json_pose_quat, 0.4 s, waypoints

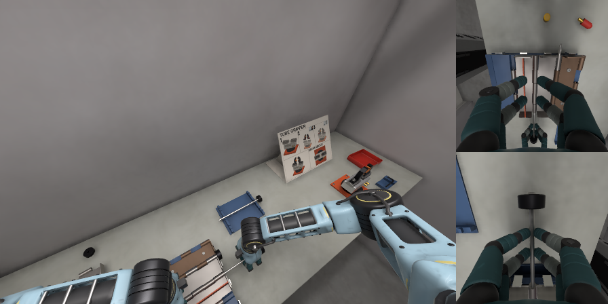R 326 -120 60, 0 -1 -100, -94 -34 0, 2, tips 19 -9 130, 19 9 131, -19 9 131, -19 -9 131. L 229 116 166, 1 0 -100, 94 34 1, 14, tips 19 15 131, 19 -15 131, -19 -15 131, -19 14 131. Base. Camera 137 -14 769, 74 -12 -66, -16 -99 0
{"right": {"position": [0.326, -0.120, 0.060], "rotation": [0.005, 0.819, -0.574, 0.004], "gripper": 0.002, "thumb": [0.019, -0.009, 0.130], "index": [0.019, 0.009, 0.131], "middle": [-0.019, 0.009, 0.131], "ring": [-0.019, -0.009, 0.131]}, "left": {"position": [0.229, 0.116, 0.166], "rotation": [0.006, 0.575, 0.818, 0.001], "gripper": 0.014, "thumb": [0.019, 0.015, 0.131], "index": [0.019, -0.015, 0.131], "middle": [-0.019, -0.015, 0.131], "ring": [-0.019, 0.014, 0.131]}, "base": [0.000, 0.000, 0.000]}

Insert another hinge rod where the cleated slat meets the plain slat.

{"right": {"position": [0.305, -0.061, 0.060], "gripper": 0.000, "thumb": [0.019, -0.001, 0.127], "index": [0.019, -0.006, 0.124], "middle": [-0.019, -0.006, 0.124], "ring": [-0.019, 0.006, 0.124]}, "left": {"position": [0.228, 0.116, 0.166], "middle": [-0.019, -0.016, 0.131], "ring": [-0.019, 0.015, 0.131]}}
